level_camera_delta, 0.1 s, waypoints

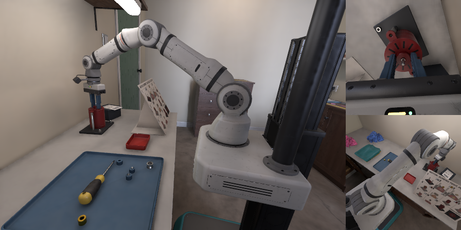R -406 252 850, 0 100 0, -90 0 43, 29. Base. Camera 1164, 2 31 95, 100 -6 0

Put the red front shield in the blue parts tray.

R501488500500500500471 B500500500
